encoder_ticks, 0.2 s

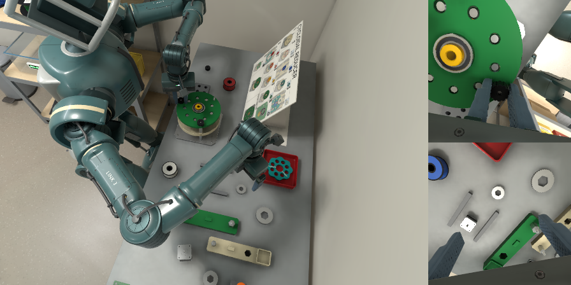R joints 101 60 -89 98 -83 100 6, 462 -319 181, 0 0 -100, 54 -84 0, 106. L joints 94 18 -86 124 96 -92 -163, 283 12 126, 0 0 -100, -100 1 0, 23. Torso joints 374. Base. Camera 330 -622 883, 7 50 -86, 100 -8 3
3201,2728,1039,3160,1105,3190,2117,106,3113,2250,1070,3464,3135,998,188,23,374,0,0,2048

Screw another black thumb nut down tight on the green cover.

3201,2728,1039,3159,1105,3191,2117,106,3113,2250,1070,3462,3134,998,180,36,374,0,0,2048
